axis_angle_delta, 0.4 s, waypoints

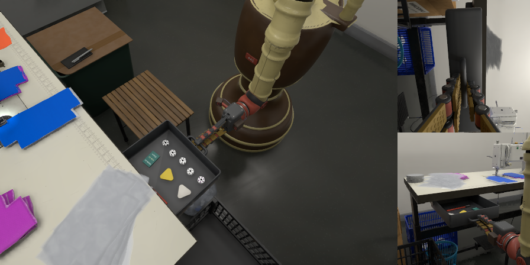R 634 143 22, 100 -4 0, 0 0 100, 9. Camera 894 376 717, -36 -33 -87, -73 69 4

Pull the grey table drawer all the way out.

position: -1.6 -0.1 0.0; rotation: 0.16 0.92 0.35 0.1; gripper: 0.0
